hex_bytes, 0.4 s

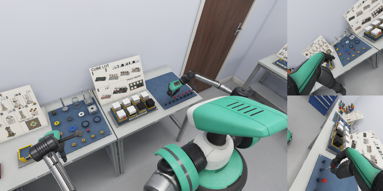R 274 910 884, -3 99 13, -96 1 -29, 2, tips 15 37 124, 24 52 126, 7 56 125, -9 40 61, -20 40 54. L -309 684 324, 0 100 -1, 51 -1 -86, 96, tips 15 12 123, 21 -106 124, 4 -106 125, -13 -107 122, -28 -104 102. Base. Camera 1017, 4 72 69, 100 -6 0

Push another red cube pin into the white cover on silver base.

958A6F7868D45AA63DFFF8008008008008008008008008007FB8067E17F87FD7EF800800800800800800000800800800800800800800800800800800800800800800800800800
